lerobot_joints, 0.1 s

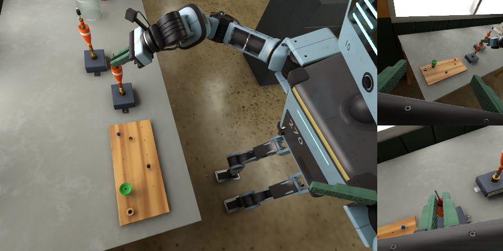R joints 99 56 -51 102 -135 75 45, 669 -373 203, 81 -10 -58, -12 -99 0, 11. L joints 123 51 -32 130 -94 90 44, 423 177 415, 74 -50 -44, -56 -83 -1, 110. Torso joints 380. Base. Camera 633 117 680, -25 -42 -87, -96 25 15
{"right_j1.pos": 99.4, "right_j2.pos": 56.3, "right_j3.pos": -51.1, "right_j4.pos": 102.4, "right_j5.pos": -135.3, "right_j6.pos": 74.5, "right_j7.pos": 44.7, "right_grip.pos": 10, "left_j1.pos": 122.6, "left_j2.pos": 51.2, "left_j3.pos": -31.7, "left_j4.pos": 130.1, "left_j5.pos": -94.1, "left_j6.pos": 90.1, "left_j7.pos": 44.0, "left_grip.pos": 100, "t1.pos": 380.3, "forward.pos": 0.0, "left.pos": 0.0, "turn_left.pos": 0.0}

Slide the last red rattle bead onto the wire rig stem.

{"right_j1.pos": 99.4, "right_j2.pos": 56.3, "right_j3.pos": -51.1, "right_j4.pos": 102.4, "right_j5.pos": -135.3, "right_j6.pos": 74.5, "right_j7.pos": 44.7, "right_grip.pos": 25, "left_j1.pos": 122.6, "left_j2.pos": 51.2, "left_j3.pos": -31.7, "left_j4.pos": 130.1, "left_j5.pos": -94.1, "left_j6.pos": 90.1, "left_j7.pos": 44.0, "left_grip.pos": 100, "t1.pos": 380.3, "forward.pos": 0.0, "left.pos": 0.0, "turn_left.pos": 0.0}
